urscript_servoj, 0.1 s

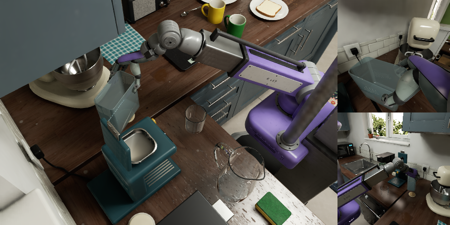R joints -55 117 127 6 -69 41, 407 602 213, -24 50 -83, 90 44 0, 72, tips 15 6 123, 21 96 121, 4 90 123, -13 89 120, -28 86 105. Torso joints 503. Camera -155 865 952, 43 -35 -83, -63 -77 0
servoj([-0.9570, 2.0494, 0.127, 0.1014, -1.2092, 0.7104])
rq_move(57)
set_thumb([0.015, 0.006, 0.123])
set_index([0.021, 0.096, 0.121])
set_middle([0.004, 0.090, 0.123])
set_ring([-0.013, 0.089, 0.120])
set_little([-0.028, 0.086, 0.105])
set_torso([0.503])

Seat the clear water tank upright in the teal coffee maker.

servoj([-0.9559, 2.0164, 0.117, 0.1043, -1.1755, 0.7064])
rq_move(99)
set_thumb([0.019, 0.055, 0.107])
set_index([0.020, 0.076, 0.123])
set_middle([0.005, 0.074, 0.121])
set_ring([-0.012, 0.082, 0.121])
set_little([-0.028, 0.087, 0.106])
set_torso([0.525])
